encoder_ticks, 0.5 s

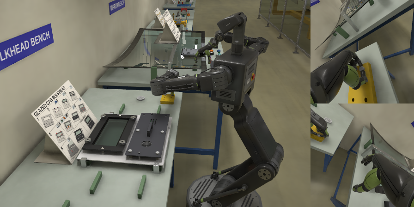R joints 84 99 -70 124 88 -65 17, 379 -398 198, 0 0 -100, 98 18 0, 81, tips 15 -1 125, 24 94 126, 7 95 125, -10 40 66, -21 40 59. L joints 76 16 -93 95 53 -51 38, 471 -94 26, 2 -3 -100, -63 78 -4, 5, tips 18 -32 106, 18 -61 108, 7 -44 65, -9 -41 58, -21 -40 52. Torso joints 426. Base. Camera -417 1529 846, 48 -76 -43, -85 -53 -1
3006,3175,1248,3455,3054,1307,2236,81,15,-1,125,24,94,126,7,95,125,-10,40,66,-21,40,59,2916,2230,990,3129,2653,1464,2480,5,18,-32,106,18,-61,108,7,-44,65,-9,-41,58,-21,-40,52,426,0,0,2048

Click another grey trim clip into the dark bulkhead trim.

3006,3175,1247,3456,3054,1308,2236,81,15,-2,125,24,94,126,7,94,125,-10,40,66,-21,40,59,2959,2236,1001,3151,2694,1441,2481,0,18,-37,104,19,-54,105,7,-45,63,-10,-42,57,-22,-42,51,427,0,0,2048
